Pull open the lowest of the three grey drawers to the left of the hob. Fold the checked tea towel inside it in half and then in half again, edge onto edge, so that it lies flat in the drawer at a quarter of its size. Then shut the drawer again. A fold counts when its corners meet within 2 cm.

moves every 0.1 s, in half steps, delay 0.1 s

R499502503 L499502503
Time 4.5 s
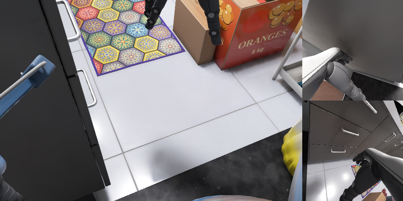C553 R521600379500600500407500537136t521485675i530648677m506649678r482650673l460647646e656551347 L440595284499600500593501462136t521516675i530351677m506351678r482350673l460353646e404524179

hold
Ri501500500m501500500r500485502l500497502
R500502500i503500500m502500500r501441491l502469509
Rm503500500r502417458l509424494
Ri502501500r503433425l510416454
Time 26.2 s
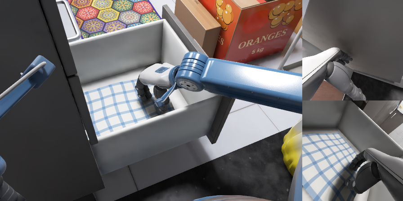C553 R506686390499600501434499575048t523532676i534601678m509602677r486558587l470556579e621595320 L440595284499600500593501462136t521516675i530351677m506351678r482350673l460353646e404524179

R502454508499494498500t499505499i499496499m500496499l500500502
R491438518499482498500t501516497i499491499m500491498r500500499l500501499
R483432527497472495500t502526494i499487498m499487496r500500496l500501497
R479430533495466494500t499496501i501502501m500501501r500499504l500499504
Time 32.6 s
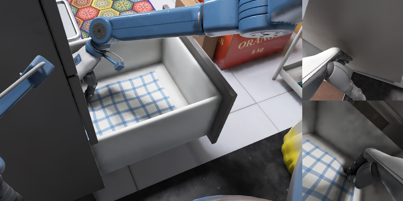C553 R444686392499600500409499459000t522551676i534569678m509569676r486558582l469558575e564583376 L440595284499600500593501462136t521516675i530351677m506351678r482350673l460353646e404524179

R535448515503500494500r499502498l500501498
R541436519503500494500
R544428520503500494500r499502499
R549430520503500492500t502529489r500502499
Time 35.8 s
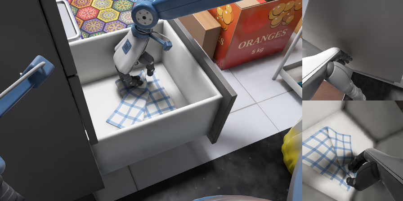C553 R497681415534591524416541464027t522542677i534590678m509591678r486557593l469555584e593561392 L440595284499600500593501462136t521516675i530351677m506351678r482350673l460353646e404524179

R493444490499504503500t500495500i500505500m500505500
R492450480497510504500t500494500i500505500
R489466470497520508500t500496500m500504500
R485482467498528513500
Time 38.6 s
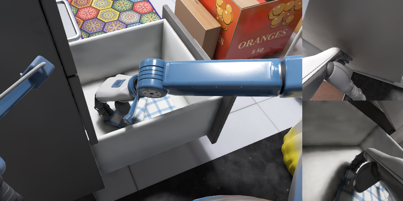C553 R474686374499600500413499549038t521537677i534596678m509596678r486557594l470556585e606595342 L440595284499600500593501462136t521516675i530351677m506351678r482350673l460353646e404524179

Ri500495500
Rt500506500i500494500m500495500
Rt500505500i500494500m500495500
Rt500505500i500494500m500495500
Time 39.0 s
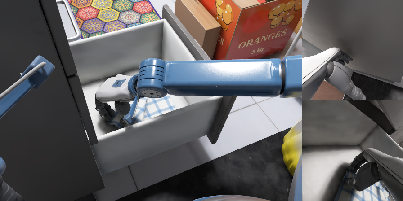C553 R474686373499600500413499549027t521541677i534589678m509590678r486557594l470556585e606595342 L440595284499600500593501462136t521516675i530351677m506351678r482350673l460353646e404524179

Rt501506500i500494500m500495500
R501508502t501506500i500494500m500495501
Rt501507499i500494499m500495500
Rt500507499i500494500m500495500
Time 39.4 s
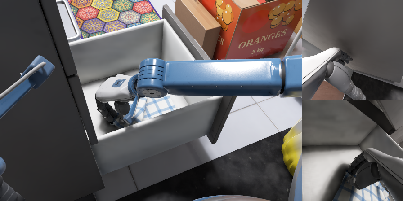C553 R474686374499600500413499549015t521546677i534582678m509583678r486557594l470556585e606595343 L440595284499600500593501462136t521516675i530351677m506351678r482350673l460353646e404524179

Rt500507500i500495500m500495500
Rt500505500i500495500m500495500
Rt500506500i500494500m500495500
Rt500501499i500494500m500494500
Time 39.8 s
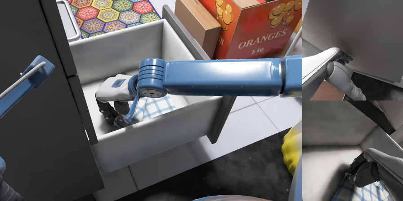C553 R474686374499600500413499549004t521551677i534575678m509577678r486557594l470556585e606595343 L440595284499600500593501462136t521516675i530351677m506351678r482350673l460353646e404524179

Ri499495499m500494500
Ri499496499m500494499
Rt501516496i498494498m499495497r500501498l501500498
Rt503527492i497490496m499492494r500500496l501500496
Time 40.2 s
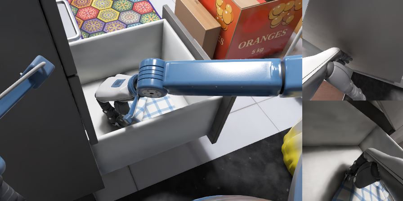C553 R474686374499600501413499549001t521549677i534570678m509572678r486557594l470556585e606595343 L440595284499600500593501462136t521516675i530351677m506351678r482350673l460353646e404524179

Rt504536487i496486494m498488492r500500496
Rr500500496l501501496
Rr500500496l501501496
Rr500500496
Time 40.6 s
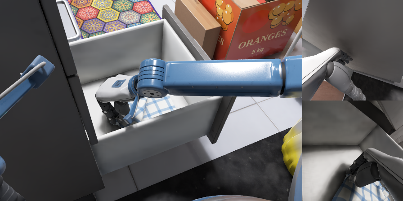C553 R474686374499600500413499549000t519554677i535569678m508573677r486557589l470556580e606595342 L440595284499600500593501462136t521516675i530351677m506351678r482350673l460353646e404524179

Rr500501496l500501497
R503504501r500501496l500501497
R514492502501494497500r500501496l500501497
R530478500499486494500r499501497l500501497
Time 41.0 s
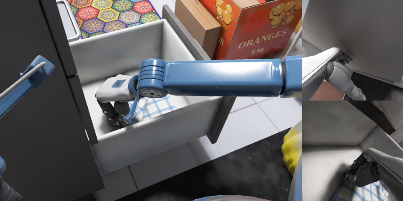C553 R475686373499600500413499548000t519554677i535569678m507573677r486557584l470558575e607595342 L440595284499600500593501462136t521516675i530351677m506351678r482350673l460353646e404524179

R541462501500482491500r499501497
R547452500499478489500r499502498l500501498
R553450497498476488500l500501499
R555454496497472486500r500502499
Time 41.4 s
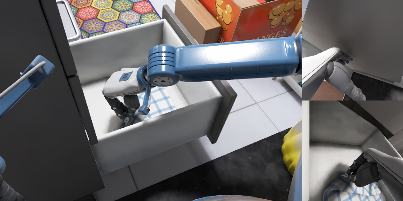C553 R484678373505600502407504536000t519554677i535569678m507573677r486559580l469559573e614587353 L440595284499600500593501462136t521516675i530351677m506351678r482350673l460353646e404524179

R552466495496470484500r500502499
R547478496496468484500
R544492493496466484500
R542502489497466481500
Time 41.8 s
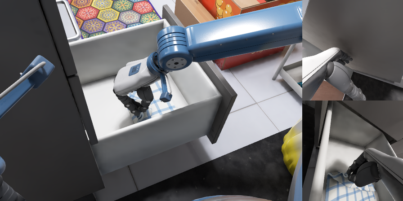C553 R495671372515599504402514516000t520554677i535569678m507573677r486561579l469560572e619572369 L440595284499600500593501462136t521516675i530351677m506351678r482350673l460353646e404524179

R539508489497468481500
R538514487498468483500
R538518487496466484500
R539522484495466482500
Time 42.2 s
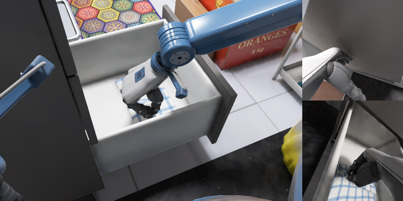C553 R504673370525596508404526492000t520554677i535569678m507573677r486561579l469560572e616562381 L440595284499600500593501462136t521516675i530351677m506351678r482350673l460353646e404524179

R536522486498468483500
R535522484498468483500
R528520485497474486500
R521516489497480490500
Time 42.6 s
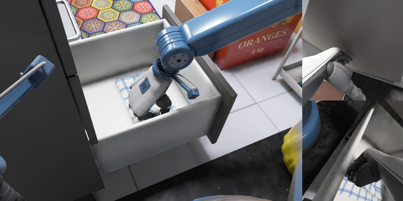C553 R512677367534593515412537470000t520554677i535570678m507573677r486561579l469560572e612558387 L440595284499600500593501462136t521516675i530351677m506351678r482350673l460353646e404524179

R524516490496488493500
R528516488498494496500
R528516485499496498500
R525514487
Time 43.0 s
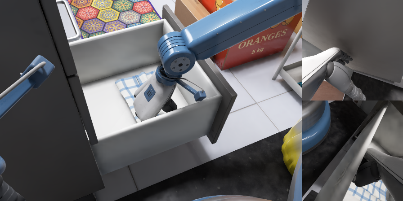C553 R517680364537592517416540463000t520554677i535570678m507573677r486561579l469560572e610558388 L440595284499600500593501462136t521516675i530351677m506351678r482350673l460353646e404524179

R514508493499498498500
hold
hold
hold
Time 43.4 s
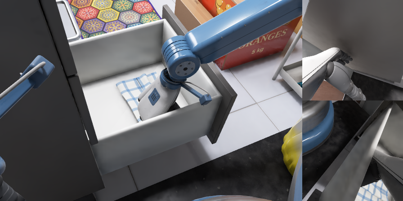C553 R520681363537591517417541462000t520554677i535570678m507573677r486561579l469560572e612557387 L440595284499600500593501462136t521516675i530351677m506351678r482350673l460353646e404524179

hold
R504502503t504530488
R506502503t504521492i496494497m501495496r500499502l501499502
R506502503t502503498i500509500m501508500r500498505l501498505
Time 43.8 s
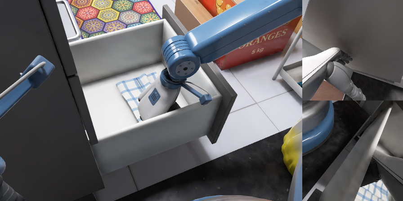C553 R520681363537591517417541462000t520554677i535570678m507573677r486561579l469560572e612557387 L440595284499600500593501462136t521516675i530351677m506351678r482350673l460353646e404524179

R506502503t501490500i500516501m501516501r500497511l502496508
R506502503t501486501i500517500m501516501r500498507l501497509
R507502505t500487502i499513500
R507502505t500495500i499505499m500503500r500500503
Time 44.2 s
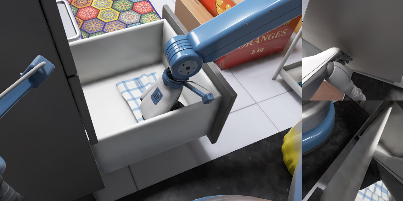C553 R522682363537591517417541462023t521545677i534588678m509590678r486557589l470555582e612556388 L440595284499600500593501462136t521516675i530351677m506351678r482350673l460353646e404524179

R506498503t500499500l500500502
R504478503m500499500r500500503
R498456505t500503500i500499500m500499500r500500502
R484448517t500507500i500496500m500496500
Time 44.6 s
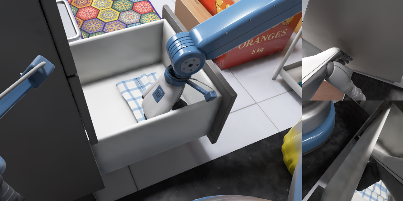C553 R523678364537591517417541462027t521542677i533590678m509591678r486557593l470555585e613554389 L440595284499600500593501462136t521516675i530351677m506351678r482350673l460353646e404524179

R465454532t500510500i500493500m500492500
R440476554t500505500i500490500m500490500
R426500570501500497500t500505500i500496500m500495500
R419514574i500496500m500497500
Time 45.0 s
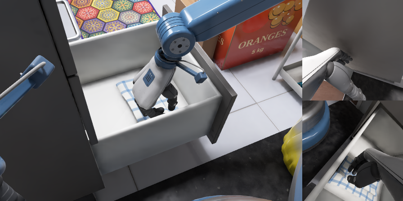C553 R514671372537591517417541462009t521551677i533581678m509581678r486557593l470555585e610549393 L440595284499600500593501462136t521516675i530351677m506351678r482350673l460353646e404524179

R423518569t501507498i500498499m500498499r500500499l500500499
R442528553500502500500t500501500i500499500m500499500r500500501l501500500
R466542534t500502499i500499500m500499500r500500501
R494548519t500508497i499496499m500496498r500500497l500501497
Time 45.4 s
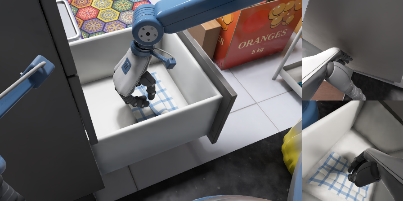C553 R500676385539591516418542462003t522555676i533580678m509580678r486557593l470555585e598559392 L440595284499600500593501462136t521516675i530351677m506351678r482350673l460353646e404524179

R514540513t500499500i500501500m500499500r499500500l500501500
R534524514i500501501m500501501r500500501l500500501
R544510520r500500502
R549502524
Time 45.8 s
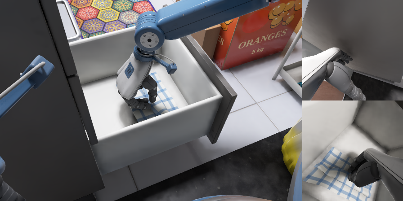C553 R504682388539591517418542462002t522555676i533580678m509579678r486557593l470556585e597562390 L440595284499600500593501462136t521516675i530351677m506351678r482350673l460353646e404524179

R548502522t500499501
R548504522
R547504521
R548502522
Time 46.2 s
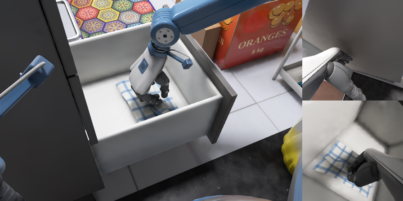C553 R514682393538591517417542463004t521554677i533579678m509579678r486557594l470556585e603555393 L440595284499600500593501462136t521516675i530351677m506351678r482350673l460353646e404524179

R545496522
R533478516
R519456510t500499500i500501500m500501500
R500436513501506502500t500495500i500505500m500505500
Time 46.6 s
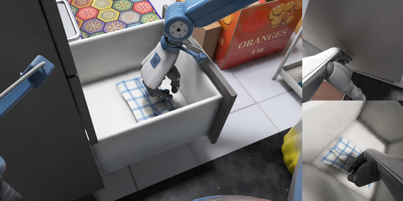C553 R521679397538591517417541463004t521554677i533579678m509579678r486557594l470556585e608547396 L440595284499600500593501462136t521516675i530351677m506351678r482350673l460353646e404524179

R486432516500514504500t500492500i500508500m500508500
R472436524498524510500t500490500i500510500m500510500
R463442528496530513500t500489500i500510500m500510500
R460446532497534515500t500491500i500509500m500509500
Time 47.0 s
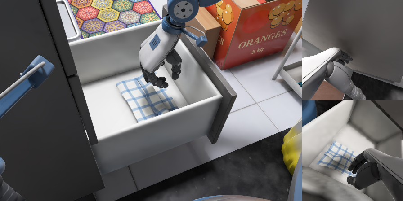C553 R518665400534593513411537473023t521544677i533589678m509589678r486557594l470556585e610534401 L440595284499600500593501462136t521516675i530351677m506351678r482350673l460353646e404524179

R459446533498536517500e509462509
R459446530498536517500
R460446532498534517500
R459448533499534516500
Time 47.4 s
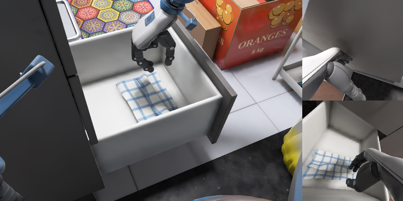C553 R509653406525597503403525496037t521537677i533596678m509596678r486557594l470556585e611525403 L440595284499600500593501462136t521516675i530351677m506351678r482350673l460353646e404524179

R460450532499534516500
R466456527498530514500
R474466520499522512500
R483480516499514507500
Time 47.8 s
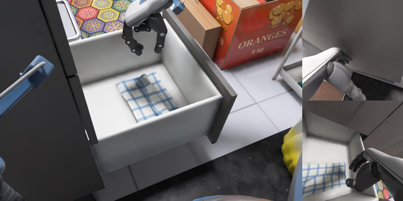C553 R501644411515599498403516517037t521537677i533596678m509596678r486557594l470556585e613519404 L440595284499600500593501462136t521516675i530351677m506351678r482350673l460353646e404524179

R491490509499508503500
R496496505501504502500
hold
hold
